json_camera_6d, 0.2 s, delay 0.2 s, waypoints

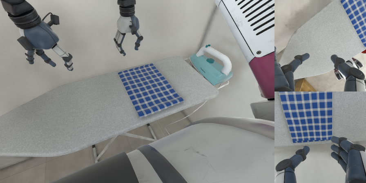R -38 -206 610, 1 67 74, -92 29 -25, 53, tips 0 -36 145, 23 35 147, 0 35 146, -23 35 146. L -274 -96 453, 4 57 82, 95 22 -20, 54, tips 0 36 145, 23 -102 129, 0 -35 146, -23 -102 129. Camera 1368, 0 -66 -75
{"right": {"position": [-0.038, -0.206, 0.610], "rotation": [0.387, 0.680, -0.623, -0.922, 0.291, -0.255], "gripper": 0.053, "thumb": [0.000, -0.036, 0.145], "index": [0.023, 0.035, 0.147], "middle": [0.000, 0.035, 0.146], "ring": [-0.023, 0.035, 0.146]}, "left": {"position": [-0.274, -0.096, 0.453], "rotation": [0.295, -0.794, 0.531, 0.954, 0.219, -0.203], "gripper": 0.054, "thumb": [0.000, 0.036, 0.145], "index": [0.023, -0.102, 0.129], "middle": [0.000, -0.035, 0.146], "ring": [-0.023, -0.102, 0.129]}}

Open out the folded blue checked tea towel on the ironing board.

{"right": {"position": [-0.038, -0.180, 0.640], "rotation": [0.386, 0.685, -0.617, -0.922, 0.292, -0.253], "gripper": 0.052, "thumb": [0.000, -0.036, 0.144], "index": [0.023, 0.035, 0.147], "middle": [0.000, 0.035, 0.146], "ring": [-0.023, 0.036, 0.146]}, "left": {"position": [-0.274, -0.069, 0.483], "rotation": [0.289, -0.800, 0.526, 0.956, 0.216, -0.197], "gripper": 0.054, "thumb": [0.000, 0.036, 0.145], "index": [0.023, -0.102, 0.129], "middle": [0.000, -0.035, 0.146], "ring": [-0.023, -0.102, 0.129]}}
